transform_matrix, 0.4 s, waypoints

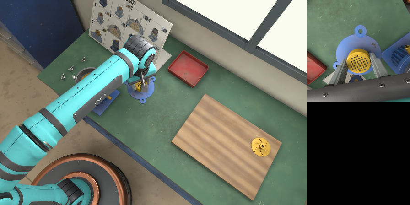R 586 -231 152, 0 1 -100, -65 76 1, 51. Camera 226 -367 922, 36 8 -93, 27 -96 2
matrix: -0.756 -0.654 -0.002 0.586 -0.654 0.756 0.006 -0.231 -0.002 0.006 -1.000 0.152; gripper: 0.051

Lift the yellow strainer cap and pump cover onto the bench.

matrix: -0.824 -0.566 -0.003 0.591 -0.566 0.824 0.005 -0.256 0.000 0.006 -1.000 0.045; gripper: 0.041
